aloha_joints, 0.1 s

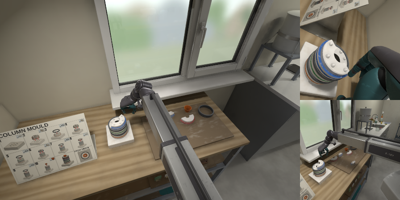R joints -42 92 223 29 -73 -73, 545 574 213, 14 -1 -99, -32 95 -6, 21, tips 15 19 122, 15 76 123, 6 36 86, -8 31 78, -18 32 70. Torso joints 717. Base. Camera 30 207 883, 68 29 -68, 40 -92 0
[-0.741, 1.604, 0.223, 0.513, -1.278, -1.271, 0.23, 0.015, 0.019, 0.122, 0.015, 0.076, 0.123, 0.006, 0.036, 0.086, -0.008, 0.031, 0.078, -0.018, 0.032, 0.070, 0.717, 0.000, 0.000, 0.000]

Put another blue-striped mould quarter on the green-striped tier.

[-0.666, 1.587, 0.210, 0.482, -1.218, -1.097, 0.23, 0.015, 0.019, 0.122, 0.015, 0.076, 0.123, 0.006, 0.036, 0.087, -0.008, 0.031, 0.078, -0.018, 0.033, 0.070, 0.717, 0.000, 0.000, 0.000]
